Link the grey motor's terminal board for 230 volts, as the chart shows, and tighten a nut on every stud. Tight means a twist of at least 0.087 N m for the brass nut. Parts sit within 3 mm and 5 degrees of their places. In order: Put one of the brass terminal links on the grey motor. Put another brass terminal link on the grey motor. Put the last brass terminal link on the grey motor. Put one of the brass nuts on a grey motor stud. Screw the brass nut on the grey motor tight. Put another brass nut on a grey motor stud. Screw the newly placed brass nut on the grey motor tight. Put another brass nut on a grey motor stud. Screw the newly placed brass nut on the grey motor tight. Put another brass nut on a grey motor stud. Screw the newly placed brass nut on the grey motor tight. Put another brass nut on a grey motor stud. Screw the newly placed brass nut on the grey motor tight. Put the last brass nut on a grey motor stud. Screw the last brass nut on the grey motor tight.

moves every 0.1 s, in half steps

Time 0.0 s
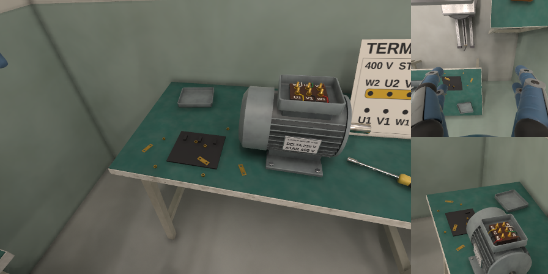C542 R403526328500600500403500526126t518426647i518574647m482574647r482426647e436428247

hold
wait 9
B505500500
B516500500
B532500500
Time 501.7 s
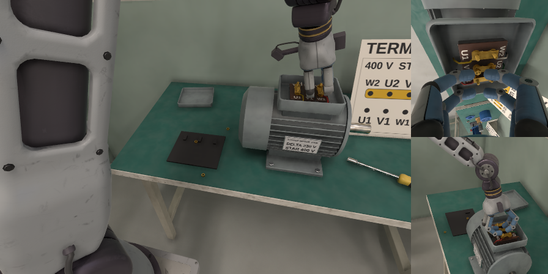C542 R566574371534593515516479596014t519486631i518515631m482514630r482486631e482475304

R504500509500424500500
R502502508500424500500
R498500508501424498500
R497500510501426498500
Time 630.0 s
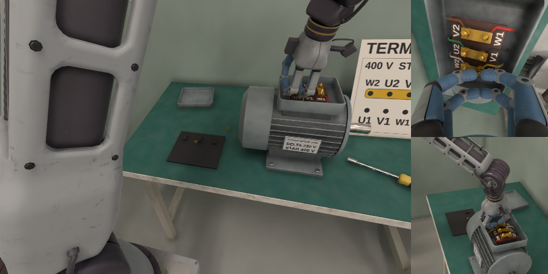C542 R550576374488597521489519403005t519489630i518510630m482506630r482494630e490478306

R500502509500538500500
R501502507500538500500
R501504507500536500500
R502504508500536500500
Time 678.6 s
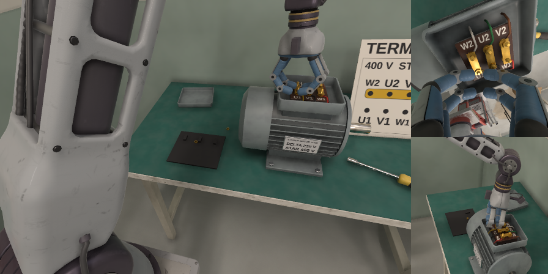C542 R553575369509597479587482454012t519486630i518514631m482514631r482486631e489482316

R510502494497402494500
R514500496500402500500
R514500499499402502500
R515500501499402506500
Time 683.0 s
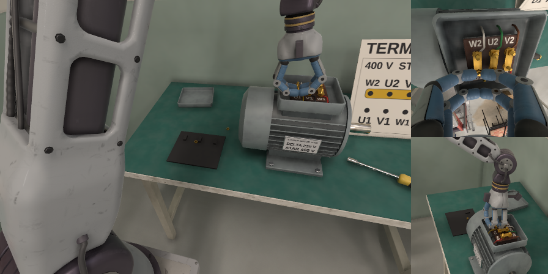C542 R553576369514597480593481468004t519489630i518510631m482506629r482494629e487480315

R496502503500538500500t499504499i500493495
R496502503501538503500
R498502504502536505500
R499502502505536507500
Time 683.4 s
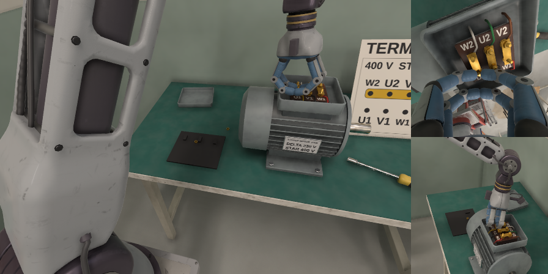C542 R552576370506597478581482444005t518489631i518510631m482506629r482494629e489482317

R499502502508536511500
R499502502511534513500
R499504502514532512500
R499504502512534511500
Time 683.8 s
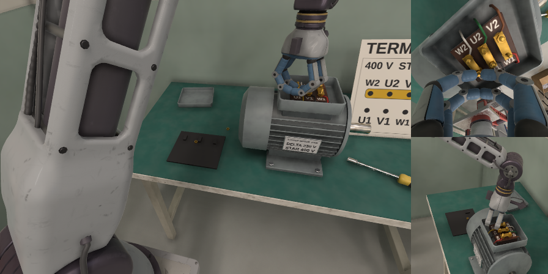C542 R551576370494599486565493424005t518489631i518510630m482506629r482494629e492483316

R498502504510536507500
R498504504507536504500
R497504505509536505500
R498504504511536506500
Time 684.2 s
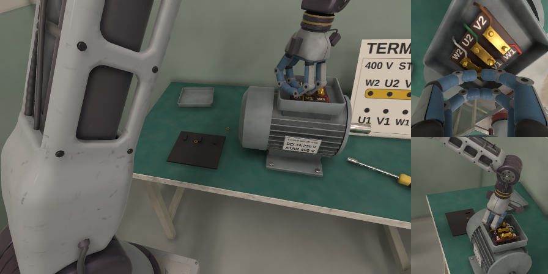C542 R551576371487599496543501410005t518489631i518510630m482506629r482494629e493482314

R498504504512534507500
R498504504515534506500
R498504504516534504500
R498504504516534504500i499493498
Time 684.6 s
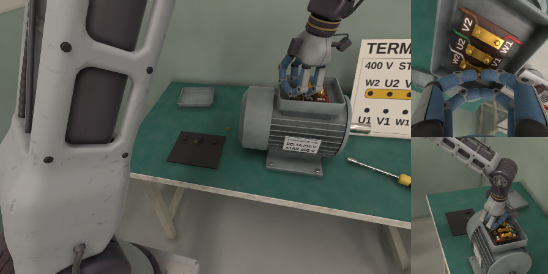C542 R550576372485598510518512402005t518489631i518510630m482506629r482494629e492480310

R498504504512534502500
R497504505508536502500
R499504506504536502500
R499504506500536500500
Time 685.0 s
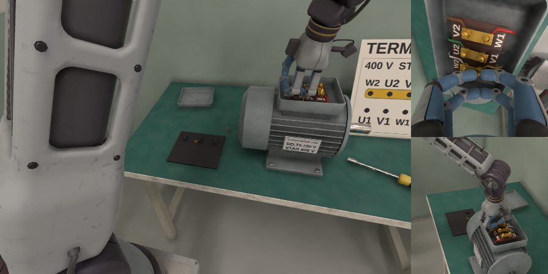C542 R550576374487597520492519402004t518489631i518509630m482506629r482494629e490478306

R501504507500538500500
R500504509500538500500i499494497
R501502507500538500500t501505497i499494497
R502502508500536500500i499494497
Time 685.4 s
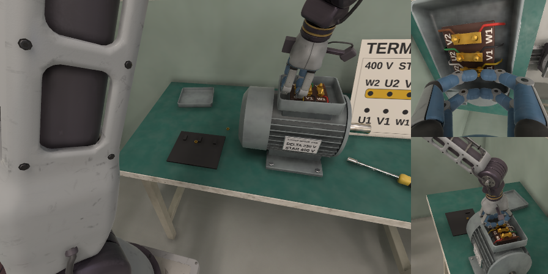C542 R550576375494597522465518408004t518489631i518510630m482506629r482494629e488477306

R502502508500536500500i499493498
R502502508500536500500i498493498
R502502508502532501500t500504498i498493498
R502502505503524499500i498493498
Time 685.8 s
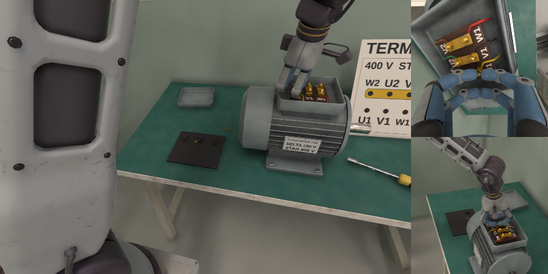C542 R551576376499597523442518420005t519490631i518510631m482506629r482494629e486476305

R502504505500512500500i498493498
R501504503500504500500i498493497
Ri498493497
Ri498493497
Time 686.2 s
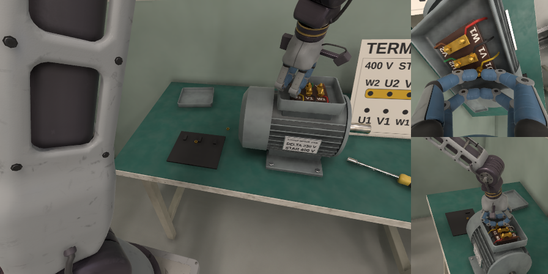C542 R551576376501597523438519424005t519490631i518511631m482507630r482494630e486476305

Rt500503498i499494498m500497499r500502499
Rt500501500i500498500m500499500r500501500
Rt500499500i500501500m500501500r500499500
hold
Rt500498500i500501500
Ri500502500m500501499r500499499
Rt500496500i500504501m500503500r500497500
Rt500497500i500505501
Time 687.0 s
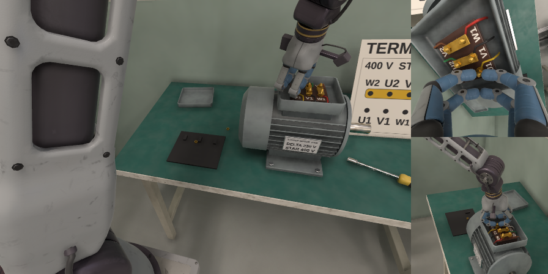C542 R551576376501597523438519424008t519487631i518512630m482508629r482492629e486476305

Rt500498500i500505501
Ri500505501
R500500500500498500500m500501500
R500496500500494500500i500503502
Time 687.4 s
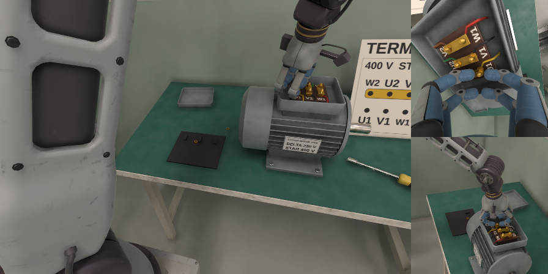C542 R551576376501597523438519424015t519485631i518516630m482510630r482490630e486476305

R498492499500484500500i500501501m500501500r500499500
R498492495500462500500t500501500i500497500m500502501r500497501
R498496490500438500500m500502501
R499500488500418500500i500497499m500502501
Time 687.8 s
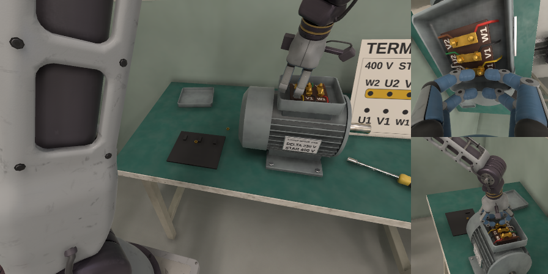C542 R551575375495597522461519410014t519486631i518515631m482512630r482488630e487477305

R499500486497406501500
R500502487482404499500r500499500
R501502489471408496500
R504502493469408490500
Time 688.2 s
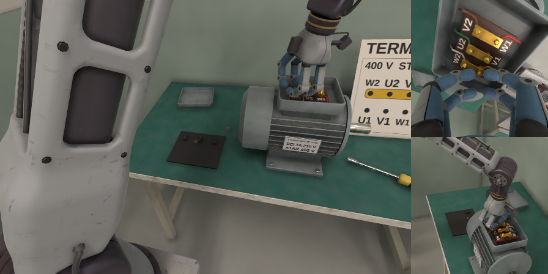C542 R550575372485599504528508404012t519486631i518514631m482513631r482487630e492481311

R506500492471408487500
R506500492474408481500
R506500492477408476500
R508498493487406482500
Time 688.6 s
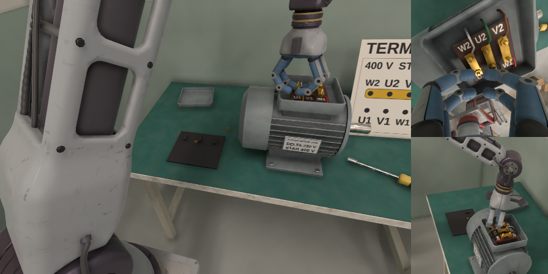C542 R552575369505598480582484445012t519486631i518514631m482513631r482486630e489482316

R511500492497404494500
R514500494500402500500
R514500499500402500500
R514500503498402504500
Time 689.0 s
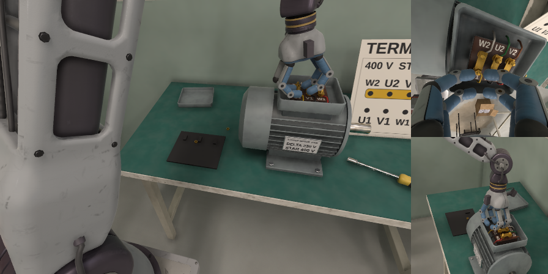C542 R555575369520597488597481513012t519486631i518514631m482513631r482486630e484478312

R513500505498402508500
R513502505494412511500
R512500504493426510500
R506504506494450506500
